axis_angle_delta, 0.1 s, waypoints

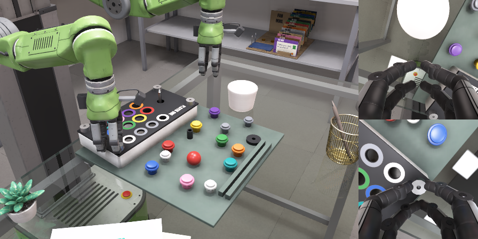R 421 -162 67, 0 0 -100, 57 -82 0, 12, tips 18 -13 146, 18 15 146, -18 5 147, -18 -2 145. L 469 225 111, 0 0 -100, 35 -94 0, 5, tips 19 11 147, 18 -11 147, -18 -11 147, -18 11 146. Base. Camera 912 -600 551, -47 69 -55, 84 55 -2

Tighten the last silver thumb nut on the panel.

right position: -0.4 0.9 0.0; rotation: 0.00 0.00 -1.00 31.8; gripper: 0.0; thumb: 0.0 1.1 -0.5; index: 0.0 -1.7 -0.7; middle: 0.0 -2.2 -1.2; ring: 0.0 1.6 -0.9
left position: 0.0 0.0 -0.1; gripper: 0.4; index: 0.0 0.0 0.0; middle: 0.0 0.0 0.0; ring: 0.0 -0.1 0.0
base: 0.0 0.0 0.0
